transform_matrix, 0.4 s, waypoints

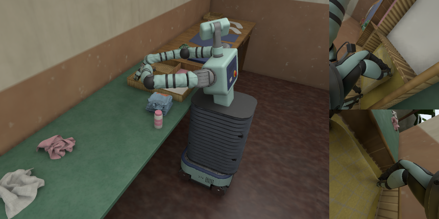R 699 61 35, 34 0 -94, 19 98 7, 0, tips 12 30 106, 18 40 105, 4 43 106. L 552 60 36, 8 0 -100, -10 99 -1, 0, tips 15 -35 104, 18 -40 105, 7 -43 106. Base. Camera -300 1458 1016, 37 -71 -60, -88 -48 2
right matrix: -0.919 0.190 0.344 0.699 0.203 0.979 0.000 0.061 -0.337 0.070 -0.939 0.035; gripper: 0.000; thumb: 0.012 0.030 0.106; index: 0.018 0.040 0.105; middle: 0.004 0.043 0.106
left matrix: -0.991 -0.100 0.085 0.552 -0.100 0.995 -0.002 0.060 -0.084 -0.011 -0.996 0.036; gripper: 0.000; thumb: 0.015 -0.035 0.104; index: 0.018 -0.040 0.105; middle: 0.007 -0.043 0.106
base: 0.000 0.000 0.000

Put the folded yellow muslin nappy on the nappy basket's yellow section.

right matrix: -0.919 0.190 0.345 0.698 0.203 0.979 0.001 0.059 -0.338 0.071 -0.938 0.035; thumb: 0.017 0.064 0.089; index: 0.015 0.020 0.093; middle: 0.004 0.030 0.099
left matrix: -0.991 -0.100 0.085 0.552 -0.101 0.995 -0.001 0.060 -0.084 -0.009 -0.996 0.037; thumb: 0.017 -0.062 0.089; index: 0.015 -0.023 0.095; middle: 0.004 -0.033 0.099
